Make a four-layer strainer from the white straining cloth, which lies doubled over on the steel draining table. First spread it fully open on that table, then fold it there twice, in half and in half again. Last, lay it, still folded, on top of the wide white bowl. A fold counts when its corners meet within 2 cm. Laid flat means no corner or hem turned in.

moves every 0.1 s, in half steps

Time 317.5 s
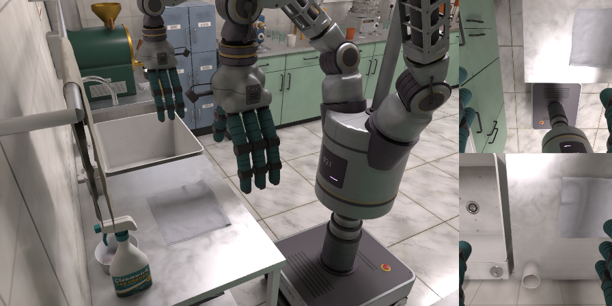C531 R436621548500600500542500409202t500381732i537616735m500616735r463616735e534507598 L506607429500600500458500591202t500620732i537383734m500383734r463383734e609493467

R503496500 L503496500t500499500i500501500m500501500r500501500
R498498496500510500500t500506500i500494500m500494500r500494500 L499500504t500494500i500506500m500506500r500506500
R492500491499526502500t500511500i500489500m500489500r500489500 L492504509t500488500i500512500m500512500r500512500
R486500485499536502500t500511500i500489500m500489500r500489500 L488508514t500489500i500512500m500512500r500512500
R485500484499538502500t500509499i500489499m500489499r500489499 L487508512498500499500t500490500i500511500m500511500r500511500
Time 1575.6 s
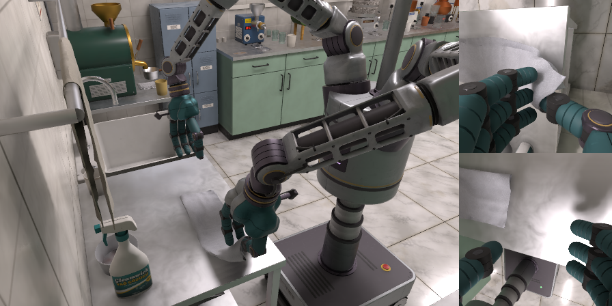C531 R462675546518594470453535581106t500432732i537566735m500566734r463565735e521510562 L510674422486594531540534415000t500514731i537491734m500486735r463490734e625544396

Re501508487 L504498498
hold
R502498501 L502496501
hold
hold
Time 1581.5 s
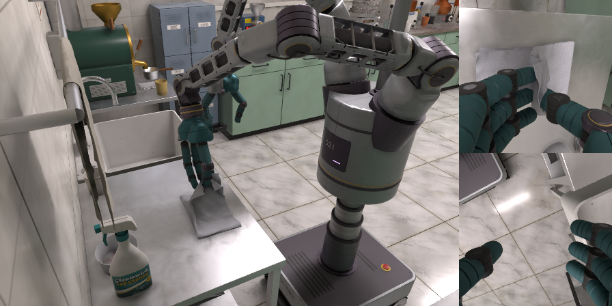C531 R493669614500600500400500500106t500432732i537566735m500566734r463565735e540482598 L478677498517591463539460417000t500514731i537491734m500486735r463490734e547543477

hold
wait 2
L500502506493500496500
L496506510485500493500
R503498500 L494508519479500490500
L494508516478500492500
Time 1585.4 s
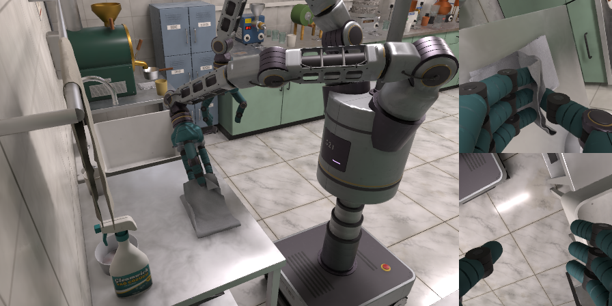C531 R493669614500600500400500500106t500432732i537566735m500566734r463565735e540482597 L475683505532564431491429430000t500514731i537491734m500486736r463490734e541580524

L504494498511522475500
L504494498513522476500
L505494497513524476500
L507494495511524475500
L505494497511524475500
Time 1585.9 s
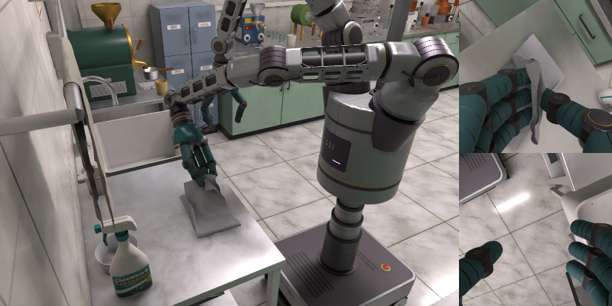C531 R493669614500600500400500500106t500432732i537566735m500566734r463565735e540482597 L475683505532564430460443428000t500514731i537491734m500486736r463490734e540580523

L504494498511522475500
L504494498511520478500e502518501
L506496500507514485500
L505496497
hold
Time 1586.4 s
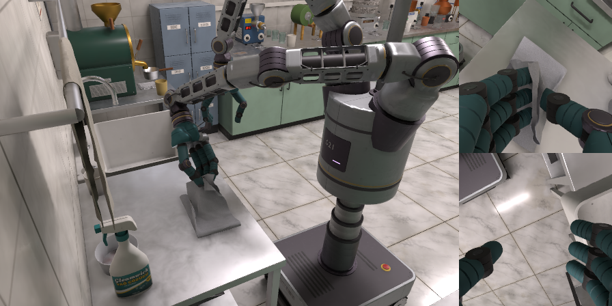C531 R493669614500600500400500500106t500432732i537566735m500566734r463565735e540482597 L475682505532564430441456432000t500514731i537491734m500486736r463490734e540580522

L504496498
hold
L504496498500498503500
L504496498495490512500
L504496498490482521500
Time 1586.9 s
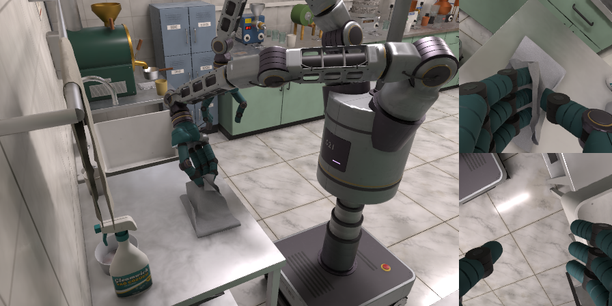C531 R493669614500600500400500500106t500432732i537566735m500566734r463565735e540482597 L475682505532564430447451430000t500514731i537491734m500486736r463490734e540580522

L506496500489476525500
L504496498489476525500
L504494498489476525500
L506496500489478525500
L503496500488478526500
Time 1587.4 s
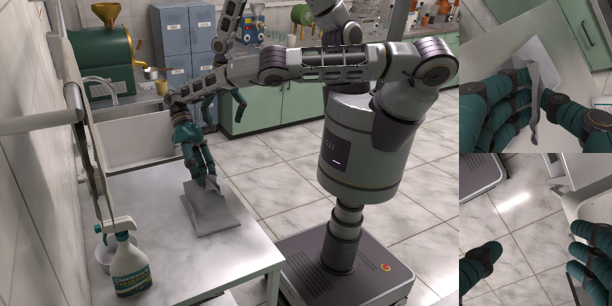C531 R493669614500600500400500500106t500432732i537566735m500566734r463565735e540482597 L475682505532564431476434428000t500514731i537491734m500486736r463490734e540579522

L503496500489476525500
L506496500489476525500
L505496497489478525500
L504496498489478525500
L504494498489476525500
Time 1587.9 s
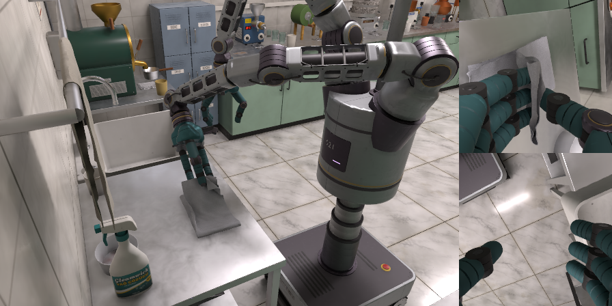C531 R493669614500600500400500500106t500432732i537566735m500566734r463565735e540482597 L475683505532564431508425434000t500514731i537491734m500486736r463490734e540579523

L506496500489476525500
L506496500489476525500e500520506
L504496498487476524500
L504496498487476524500
L504496498488478526500
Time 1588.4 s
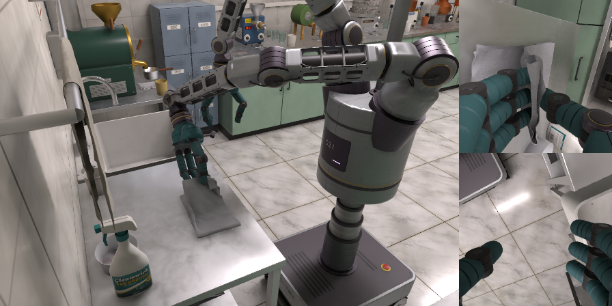C531 R493670614500600500400500500106t500432732i537566735m500566734r463565735e540482597 L475683505533564431539424449000t500514731i537491734m500486736r463490734e541580524

L504496498488478526500
L504494498489478525500
L506496500489476525500
L504496498488476526500
L504496498489476525500
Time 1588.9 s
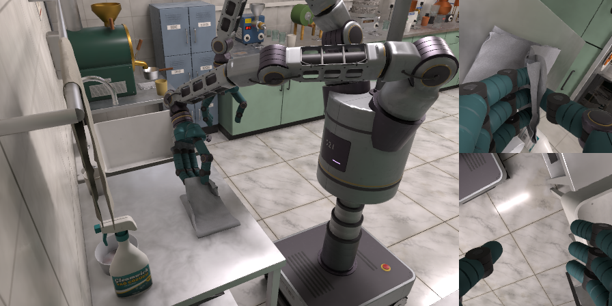C531 R493669614500600500400500500106t500432732i537566735m500566734r463565735e540482597 L475683505533564430566432469000t500514731i537491734m500486736r463490734e541579524

L504496498489478525500
L504496498489478525500
L506496500489476525500
L506496500489476525500
L504496498488476526500
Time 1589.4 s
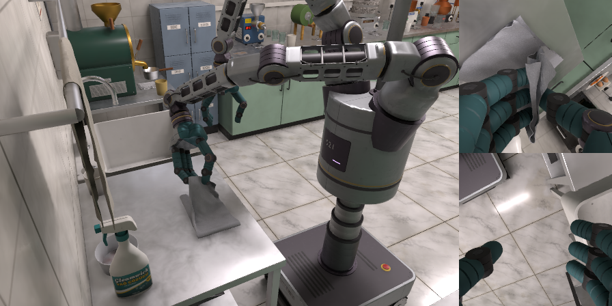C531 R493669614500600500400500500106t500432732i537566735m500566734r463565735e540482597 L475683505533564431585448492000t500514731i537491734m500486736r463490734e541579525

L504496498489480525500t500496499
L504496498494488516500
hold
Lm500506498
L504494498501500498500
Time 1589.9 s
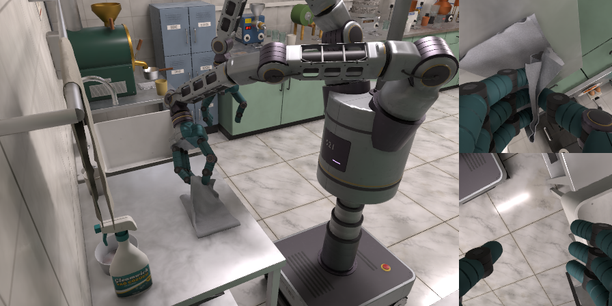C531 R493669614500600500400500500106t500432732i537566735m500566734r463565735e540482597 L475683505532564431590456501000t500513731i537491734m500486736r463490734e541577525

hold
L506496500
hold
hold
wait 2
L503496500505510491500
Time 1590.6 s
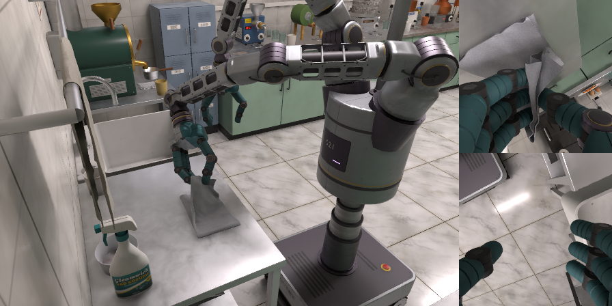C531 R493669614500600500400500500106t500432732i537566735m500566734r463565735e540482597 L475682505533564431590456501000t500513731i537491734m500486736r463490734e541578525

L503496500510520479500e503520500
L504496498514526475500
L505498497515526473500
L504498495515526473500
L503496500514524475500
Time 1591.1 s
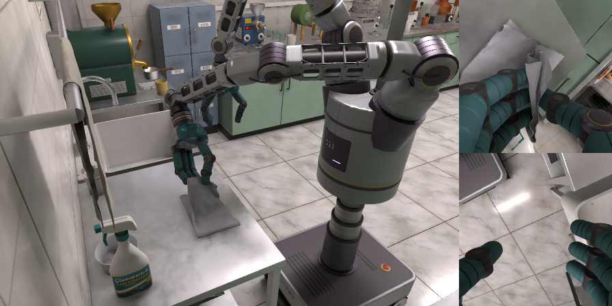C531 R493669614500600500400500500106t500432732i537566735m500566734r463565735e540481597 L475683505532565431575438476000t500513731i537491734m500486736r463490734e540577522

L503496500514524475500
L503498500512526474500
L501498498511526475500
L503498500513524476500
L504498501513522479500
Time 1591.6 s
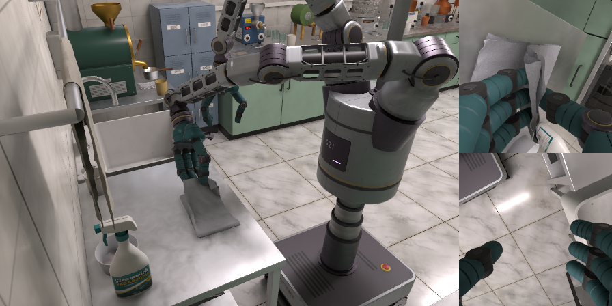C531 R493669614500600500400500500106t500432732i537566735m500566734r463565735e540481597 L475683505532566432551427453000t500513731i537491734m500486736r463490734e540577522

L504500501511520481500
L503502500509518484500
L503502500507514485500
L502502501506510490500
L503502503504508493500
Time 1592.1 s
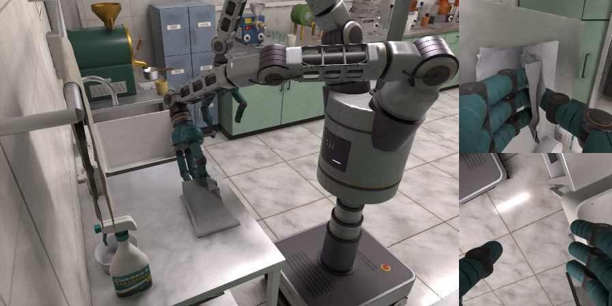C531 R493669614500600500400500500106t500432732i537566735m500566734r463565735e540481597 L474684505532567433531426441000t500513731i537491734m500486736r463490734e540578522

L503506503503504497500
L503510503504502501500
L502514504
L500518506503500503500
L501524508503500503500
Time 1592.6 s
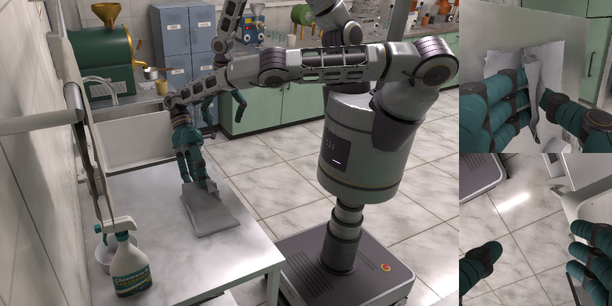C531 R493669614500600500400500500106t500432732i537566735m500566734r463565735e540481598 L474689507531569434529427438000t500513731i537491734m500486736r463490734e541581523

L499522507
L502514504
hold
hold
hold
